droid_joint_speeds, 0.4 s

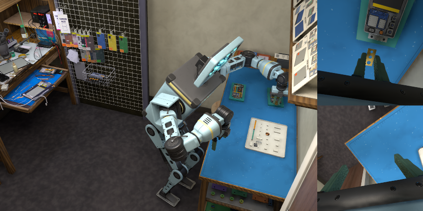R joints 130 51 -77 124 -70 104 -104, 389 -212 1057, 0 0 -100, 0 100 0, 110. L joints 120 77 -92 96 91 -90 -47, 469 499 919, 0 0 -100, 91 41 0, 19. Torso joints 393. Base. Camera 850 -1358 2329, -47 60 -65, 79 61 0

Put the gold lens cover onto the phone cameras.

[0.00, 0.00, 0.00, 0.00, 0.00, 0.00, 0.00, 0.00, -0.10, 0.07, 0.06, -0.48, -0.02, 0.04, -0.55, 0.85, 0.000, 0.000, 0.000, 0.000]
